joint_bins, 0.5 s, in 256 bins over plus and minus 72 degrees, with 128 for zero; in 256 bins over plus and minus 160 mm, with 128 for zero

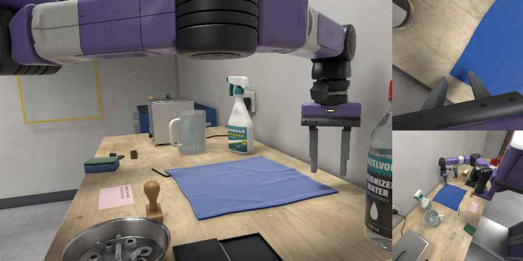R joints 44 89 -93 79 90 -87 -15, 908 -77 936, 0 0 -100, -76 65 0, 46. Torso joints 408. Camera 500 -585 1140, 22 96 -18, 97 -23 -5

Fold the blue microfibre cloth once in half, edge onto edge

128 123 126 126 123 131 127 107 128
